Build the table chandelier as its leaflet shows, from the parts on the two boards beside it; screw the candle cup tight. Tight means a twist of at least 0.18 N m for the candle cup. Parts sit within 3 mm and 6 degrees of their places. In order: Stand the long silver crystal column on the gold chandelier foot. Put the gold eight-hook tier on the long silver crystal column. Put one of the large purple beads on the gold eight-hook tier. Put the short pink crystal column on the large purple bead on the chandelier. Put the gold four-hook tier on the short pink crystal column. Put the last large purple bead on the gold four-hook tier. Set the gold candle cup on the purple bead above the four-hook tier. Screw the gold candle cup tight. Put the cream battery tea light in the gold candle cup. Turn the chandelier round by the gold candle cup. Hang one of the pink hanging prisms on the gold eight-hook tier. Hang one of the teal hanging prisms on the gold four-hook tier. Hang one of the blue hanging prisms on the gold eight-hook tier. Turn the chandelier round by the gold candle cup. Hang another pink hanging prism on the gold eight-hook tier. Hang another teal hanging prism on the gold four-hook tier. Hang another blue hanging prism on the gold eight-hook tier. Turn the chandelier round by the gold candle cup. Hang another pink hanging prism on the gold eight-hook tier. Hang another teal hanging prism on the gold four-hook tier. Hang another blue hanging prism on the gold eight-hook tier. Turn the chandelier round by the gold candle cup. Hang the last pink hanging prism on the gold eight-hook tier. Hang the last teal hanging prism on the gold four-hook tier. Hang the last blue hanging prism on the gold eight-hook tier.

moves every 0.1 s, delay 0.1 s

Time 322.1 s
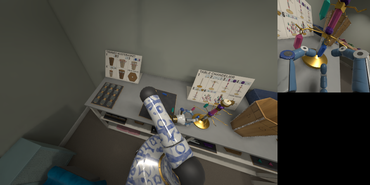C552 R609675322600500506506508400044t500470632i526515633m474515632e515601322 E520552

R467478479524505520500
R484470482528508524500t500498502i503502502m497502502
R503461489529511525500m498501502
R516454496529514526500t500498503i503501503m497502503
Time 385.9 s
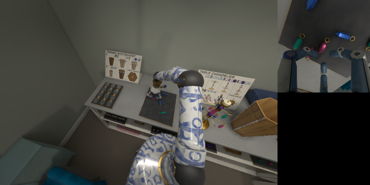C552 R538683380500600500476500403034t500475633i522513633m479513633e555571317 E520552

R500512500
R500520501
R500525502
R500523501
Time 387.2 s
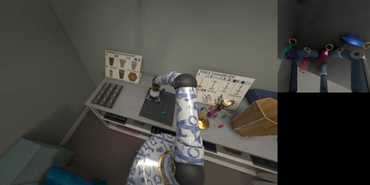C552 R538696380500600500476500403030t500477633i520512633m480511633e555579322 E520552

Rt500498500i498499500m500501500
Rt500500498i498499498m503499498
Rt500502498i496498497m504497497
Ri497498498
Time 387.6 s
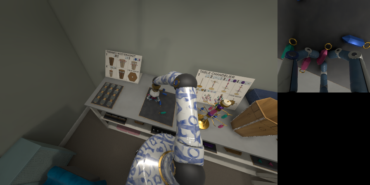C552 R538696380500600500475500403026t500478632i517510632m482511632e555579322 E520552

R500495499m502498499
R501489499t500501500i501500500m500499500
R507479497498502497500i501500501
R516472493495503493500
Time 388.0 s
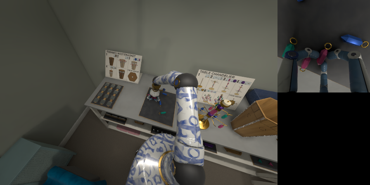C552 R538694380500600500475500403023t500479632i515509631m483510631e555578321 E520552

R531475487490506486500i500499500m500498500
R545481481486509480500
R550484479484510476500
R552485478484509475500
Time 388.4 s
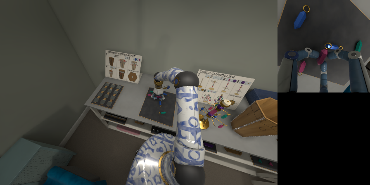C552 R551684374518597486466493406024t500478632i515509632m483510632e552573319 E520552

R552486478485509474500
R552486477485509474500
R553486477486508473500e488521510
R552487478487507472500
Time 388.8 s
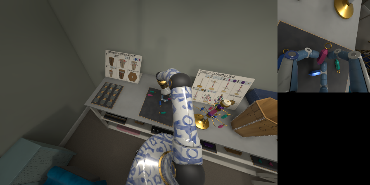C552 R575677364547580462450489414024t500478632i515509631m483510632e548579322 E520552

R552487477487506472500
R550489477488506474500
R542494478491504479500
R532500481494502485500
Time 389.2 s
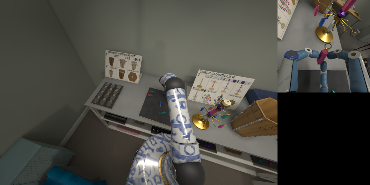C552 R597671354567549445438496422024t500478632i515509631m483510632e546589326 E520552

R520502487496501491500
R510502492498500495500
hold
hold
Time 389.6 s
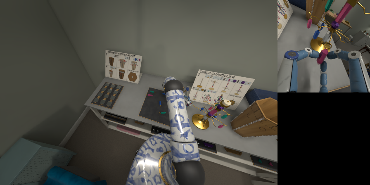C552 R607671348572535440436501423024t500478632i515509631m483510632e547594328 E520552

R500500500
hold
hold
R501501498500501498500
R503502496499502495500
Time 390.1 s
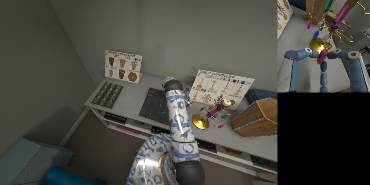C552 R607671348573534441437501423024t500478632i515509631m483510632e547594328 E520552

R505504494499503492500
R507505491498504489500
R508505490495503488500
R509505492493501490500
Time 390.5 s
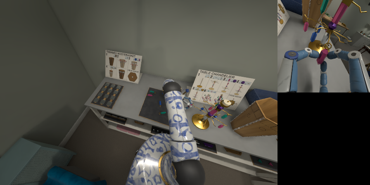C552 R609673345573525437433507426024t500478632i515509631m483510632e547600329 E520552

R508506492492500491500
R508506492492500491500
R506506494494499493500
R505506495496499496500
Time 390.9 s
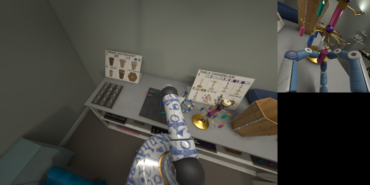C552 R613674341575507434434509426024t500478632i515509631m483510632e547611331 E520552

R503504497498500498500
R501502499
hold
hold
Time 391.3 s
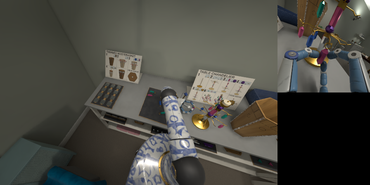C552 R614676340575502434434509425024t500478632i515509631m483510632e547615331 E520552

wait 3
Rm500499500
Rt500501500m500500501
Rt500499500i501501500m499501500
Rt500498500i502501500m498501500
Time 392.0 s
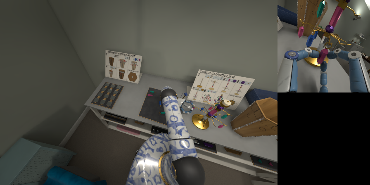C552 R614676340575502434434509425024t500478633i516509632m483510632e547615331 E520552

R500500500500500499500t500497500i503501500m497501500
Rt500497500i503502500m497501500
Rt500493500i508505501m493504500
hold
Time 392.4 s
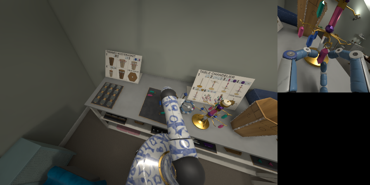C552 R614676340575501434434509425031t500475633i519511632m480511632e547615331 E520552

Rt500496500i506503501
hold
R500500501m499501500
R496500503
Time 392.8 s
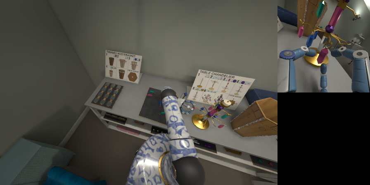C552 R614676340575501434434509425043t500470633i525514633m474514632e547615331 E520552

R491499507
R482494516501500501500
R472490524502500503500m501500500
R463494531506498513500t500501500
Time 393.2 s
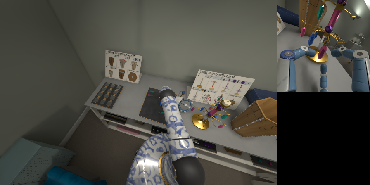C552 R608675345575503434434509425044t500470633i525515633m474515632e545616331 E520552

R457499535511497522500t500502500i499499500m501499500
R454501536513497526500t500503499i497499499m502499499
R454503536514497528500t500502500i498499500m501499500
R454503536515497529500t500502499i498499499m502499499
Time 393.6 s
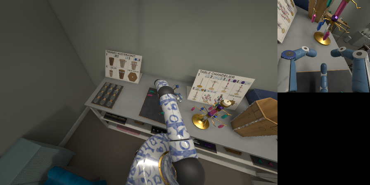C552 R589675361572537441436500423040t500472632i524514632m476514632e541609330 E520552

R454503536515496529500t500501501i499499501m501499501
R454504536516495528500t500501500i498499500m502499500
R455505536517495527500t500501500i498499500
R455504536517494527500
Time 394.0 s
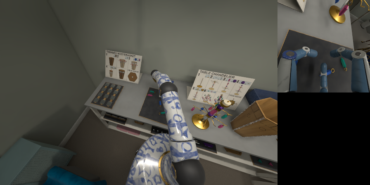C552 R568678376552574458444492418037t500473632i522513633m477513632e542600329 E520552

R455505536518493527500t500499500i499500500m500500501
R455505535518492526500t500501500i498499499m502499499
R457505534518492525500i501500500m500500501
R464504529516494522500
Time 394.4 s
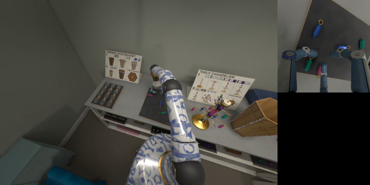C552 R547681393522596483456494410034t500474632i521512632m478513632e545593328 E520552

R472503523513496518500
R482503514508497512500
R491502507505498506500
R497501503m500500499
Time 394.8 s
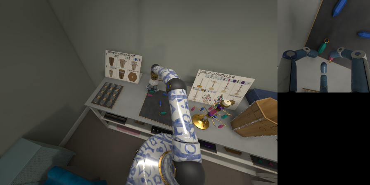C552 R536682401501600499463499407035t500475632i522512632m478513633e549591327 E520552

hold
hold
hold
hold
R500506500
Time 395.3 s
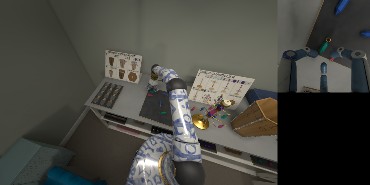C552 R536682402500600500463500407035t500475632i522512632m478513632e550591327 E520552

R501513500500501501500
R501522500
R501527499500501500500
R500524499
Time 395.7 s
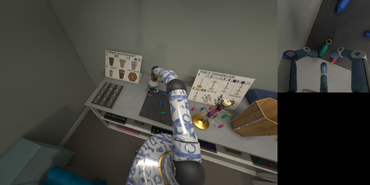C552 R536688402499600500462500407035t500475632i522512632m478513632e550594328 E520552

R500517500500501500500
R500511500
R500506500
hold
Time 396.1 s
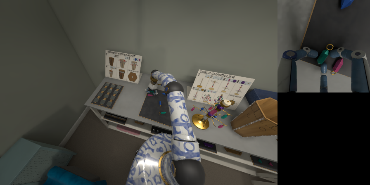C552 R536696402499600500461499408035t500475632i522512632m478513632e550599329 E520552

Rt500502501i498499501m502499501
Rt500504501i493496501m507496501
Ri496498501m508495501
Rt500504500i496498500m504497500
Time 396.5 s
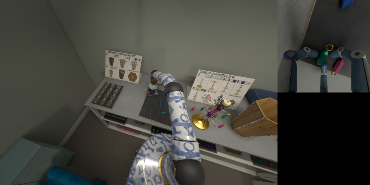C552 R536696402499600500461500408031t500476633i520512633m480512633e550599329 E520552

Rt500499500i499500500m500500499
Rt500501498i497498498m502498498
Rt500502498i496497497m504497497
hold
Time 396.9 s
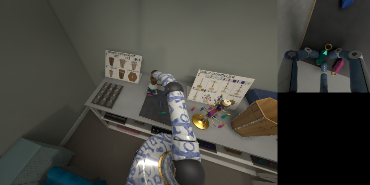C552 R536696402499600500461500408025t500478632i517510632m483510632e550599329 E520552

R500496500t500502500i498499500m503498499
R501489499i500499501m501498500
R506477494498501497500t500501500i501500501m500498500
R514467488496502494500e497474493
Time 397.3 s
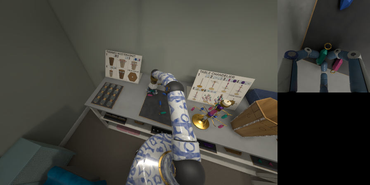C552 R536693401500600499461499408023t500478632i515509632m484510632e550598329 E520552

R526466480493503490500e495473492
R537469471489504485500t500502499e496476492
R542472467487504483500e497480492
R543472466487505482500
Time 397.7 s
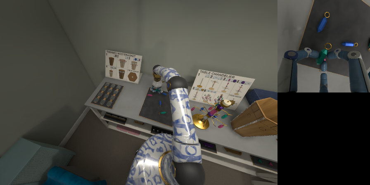C552 R549679391517598488456496410023t500478633i515509632m484509632e549586325 E520552

R544472466487505482500
R544472466487505482500
R543473466487504482500
R543473466488504481500
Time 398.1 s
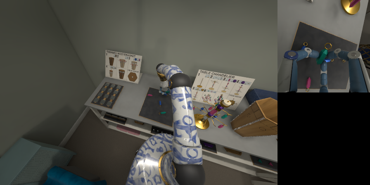C552 R569667376539587470448493415023t500478633i515509632m484509632e548579322 E520552

R543473466488504480500
R544473466488504480500
R544474466489503480500
R543474466489503481500
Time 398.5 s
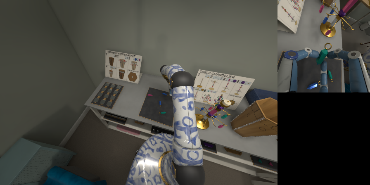C552 R589656361558567454442495419023t500478633i515509632m484509632e548574320 E520552

R543474466489503481500
R542477467490503482500
R538486469492502485500
R531495474494501489500
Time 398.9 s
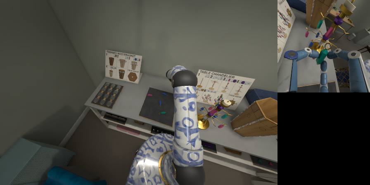C552 R607645346571543444438500422023t500478633i515509632m484509632e549570318 E520552

R519500484496501493500
R510501491
hold
R501500499
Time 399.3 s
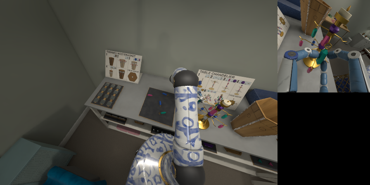C552 R615645340573534441437502422023t500478633i515509632m484509632e550571318 E520552

hold
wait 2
R501500498499500498500
R503501496498501496500
R506503493496502493500
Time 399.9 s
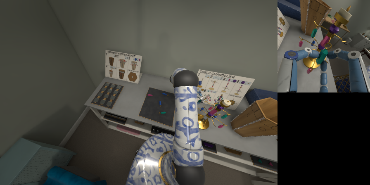C552 R615645340574533441437502422023t500478633i515509632m484509632e550571318 E520552

R508505491495503490500e495519511
R509506491494502489500
R508505492492501490500
R508505492491500491500
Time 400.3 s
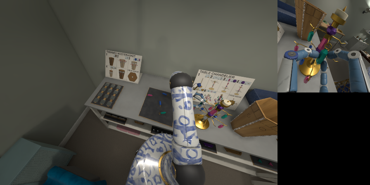C552 R618646336575519437435505424023t500478633i515509632m484509632e549578322 E520552

R508505493492500491500
R506506494494500493500
R505506495496500496500
R503504497498500498500
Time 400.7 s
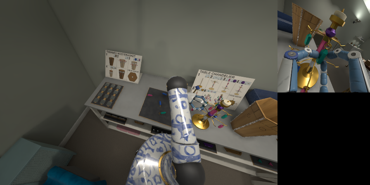C552 R622648333576502435435505424023t500478633i515509632m484509632e548587326 E520552

R501502499
hold
R500501499
hold
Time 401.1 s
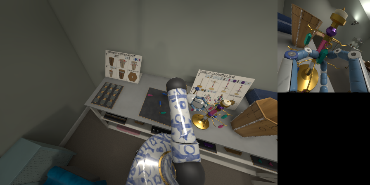C552 R622649333576500435435505424023t500478633i516509632m484509632e549589326 E520552

hold
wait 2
Rm500499500
Rt500501500
Rt500499500m499500500
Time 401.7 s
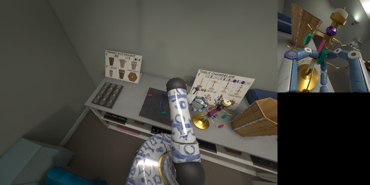C552 R622649332576500435435504424023t500478633i516509632m484509632e549589326 E520552

Rt500498500i501501500m499501500
Rt500498500i502501500m498501500
Rt500497500i503502500m497502500
Rt500495500i507504500m494504500
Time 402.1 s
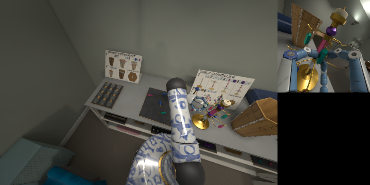C552 R622650332576500435435504424027t500476633i517510632m483510632e549589326 E520552

Rt500494499i508505500m492504500
Rt500496500
Ri504502501
Rm498501500
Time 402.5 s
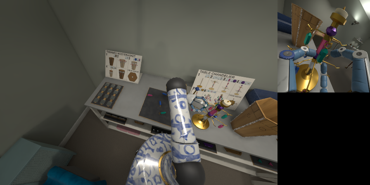C552 R622650332576500435435504424042t500470632i524514632m476514632e549589326 E520552

hold
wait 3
R496500504
R491499508
R481496516501500500500
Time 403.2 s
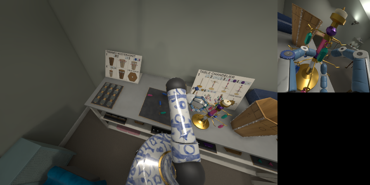C552 R621650333576500435435504424044t500469633i525515633m474515632e548589326 E520552

R471494523504501501500t500501500m501500501
R461503526516503506500t500499500i498499499m502499500
R455515525528505511500t500500499i497498499m502499499
R453522523535507514500t500502499i499499499m501499499
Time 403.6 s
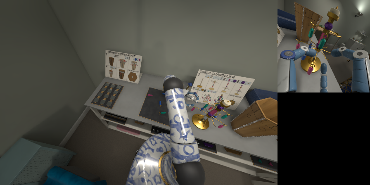C552 R607651343574515434433513427043t500469633i525514632m475514633e545588326 E520552

R452525523538509516500t500504499i498499499m502499499
R453525522537510517500t500503501i500500501m501500501
R453526521537512518500t500502500i498499500m501499500
R453526521535515519500i498499500m501499500
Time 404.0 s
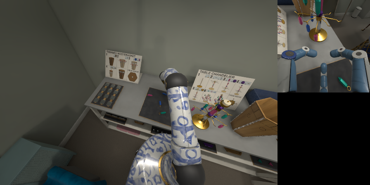C552 R586663353557564448419530449038t500473632i523513632m477514632e543577321 E520552

R454526521533517521500i499500500e508475484
R455526521532518522500t500501499i498499499m502499499
R456525520530518522500t500501501i500500501m501500501
R463522517525516520500t500501500i498499500m502499500
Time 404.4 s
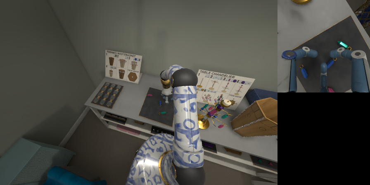C552 R565675363523594476403519483035t500474632i521512632m478512632e546566315 E520552

R471518513521512516500t500501501i500500501m500500501
R482511508514508510500
R491504504507505506500
R497501502503502503500
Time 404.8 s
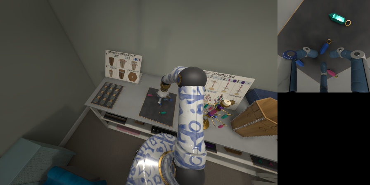C552 R553682368502600499400502502034t500475633i521512633m479512632e551562312 E520552

R500501500
hold
hold
R500500500
hold
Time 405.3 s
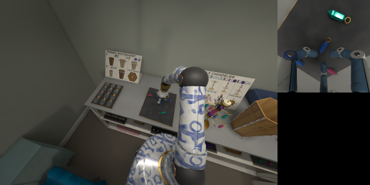C552 R552682369501600500400501502034t500475633i521512633m479512633e552562311 E520552

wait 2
R500505500
R500512499
R500521499
R500526499500501501500
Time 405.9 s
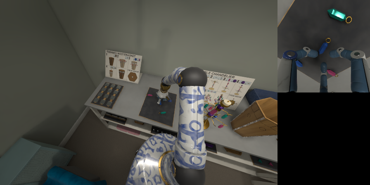C552 R552685368501600500400501502034t500475633i521512633m479512633e552563313 E520552

R500524499
R500517500
R500510500
R500505500
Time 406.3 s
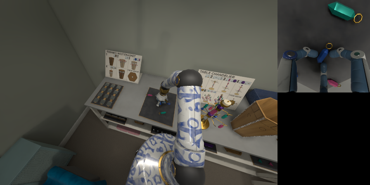C552 R552695368500600500400500503034t500475633i521512633m479512633e552569317 E520552

R500502500
hold
Rt500503500i498499500m502499500
Rt500505500i496498500m504498500
hold
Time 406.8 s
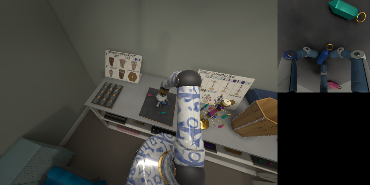C552 R552696368500600500400500503033t500475633i521512632m479512632e553570317 E520552

Rt500504500i496498500m504498500
Rt500498500i496498500m501499500
Rt500499499i499499499m501499499
Rt500502499i497498498m504497498
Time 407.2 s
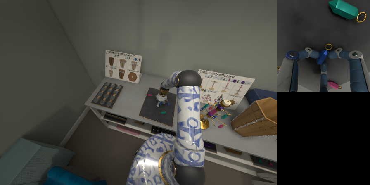C552 R552696368500600500400500503025t500479633i517510633m482511633e552570317 E520552

Rt500503499i498499498
R500496499i499499499m503498499
R501490499500499499500i500499500
R504480495499495497500t500501500i501499501m500499500
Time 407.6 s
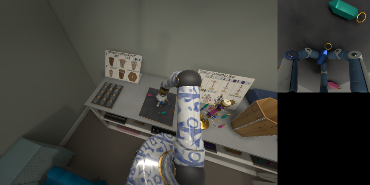C552 R552696368500600500400500503023t500479632i515509631m484510632e552570317 E520552

R509473489498490493500m500498500
R517475479496481486500
R523481470493473479500t500502499
R527485466492469476500
